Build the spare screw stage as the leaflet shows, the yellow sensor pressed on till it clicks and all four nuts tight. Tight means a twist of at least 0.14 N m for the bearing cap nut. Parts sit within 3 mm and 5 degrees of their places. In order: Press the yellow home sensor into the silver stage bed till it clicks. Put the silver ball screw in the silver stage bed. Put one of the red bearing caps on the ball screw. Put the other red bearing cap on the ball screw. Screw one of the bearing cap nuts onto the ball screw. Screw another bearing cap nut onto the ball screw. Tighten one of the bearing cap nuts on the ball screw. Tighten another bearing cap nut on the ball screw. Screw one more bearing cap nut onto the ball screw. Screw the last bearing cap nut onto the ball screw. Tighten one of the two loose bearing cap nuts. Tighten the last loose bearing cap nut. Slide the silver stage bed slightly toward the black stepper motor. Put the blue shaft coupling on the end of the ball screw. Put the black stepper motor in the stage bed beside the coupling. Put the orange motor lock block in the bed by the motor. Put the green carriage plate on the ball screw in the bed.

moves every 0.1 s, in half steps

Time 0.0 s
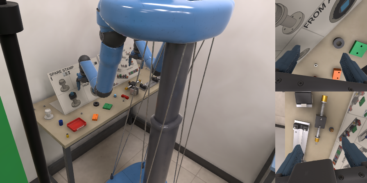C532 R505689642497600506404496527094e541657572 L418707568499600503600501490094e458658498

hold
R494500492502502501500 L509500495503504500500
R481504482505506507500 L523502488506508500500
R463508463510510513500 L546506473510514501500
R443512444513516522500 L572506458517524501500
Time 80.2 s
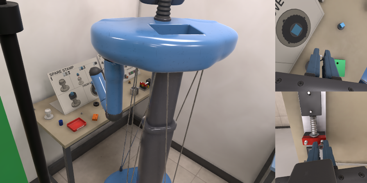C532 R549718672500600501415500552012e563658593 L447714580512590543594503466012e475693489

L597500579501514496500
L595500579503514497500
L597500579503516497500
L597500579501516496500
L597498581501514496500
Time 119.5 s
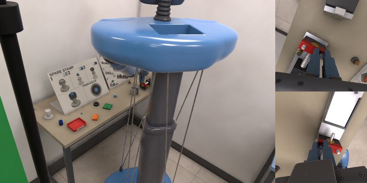C532 R548723673500600500596500471012e563657594 L519723638500600499411500545012e494658563

R499500496498606501500 L501498502502606501500
R497500495499606502500 L503498503500606500500
R497500497499606502500 L503498503500606500500
R497500497499604502500 L503498503502606499500
R497500497499602502500 L503498503501602498500
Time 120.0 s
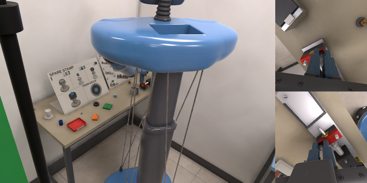C532 R549723673500600500527500404012e563657594 L519723638500600500490500600012e494658563

R497500497499588502500 L503498503501586498500
R497500497499568502500 L504498501502570499500
R497500497499560502500 L504498501502562499500
R497500497499558502500 L504498501500558500500
R497500497500558500500 L504498501500558500500
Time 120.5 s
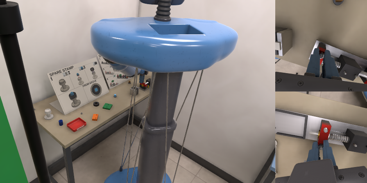C532 R548723673500600500465500406013e563657594 L519723638499600500551501586012e494658563

R499500498500556500500 L502498501501556498500
R498500499499538502500 L502498501501536498500
hold
R499500498 L502498501502504501500
hold
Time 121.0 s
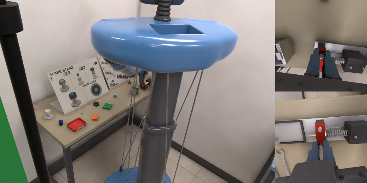C532 R548723673500600500445500416013e563657594 L519723638500600500568500573013e494659563

hold
L502498501500516500500
L502498501500530500500
L502498501500534500500
L501498502501532498500
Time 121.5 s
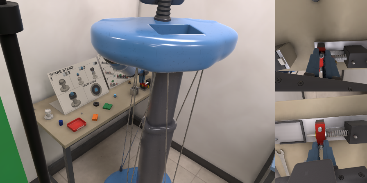C532 R548723673500600501445500416013e563657594 L520723638500600500581501558014e494658563

L501498502501520498500
hold
L501498502502502501500
hold
R499500498500500500510 L501498502502500501510
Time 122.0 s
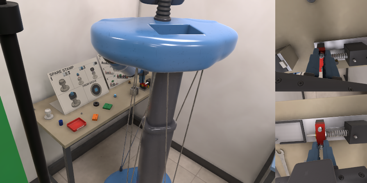C532 R548723673500600501445500416013e563657594 L520723638500600500584500554014e494658563

R499500498500500500508 L501498502502500501507
hold
L500500500
R500496500 L499498498
R500488500 L499484498
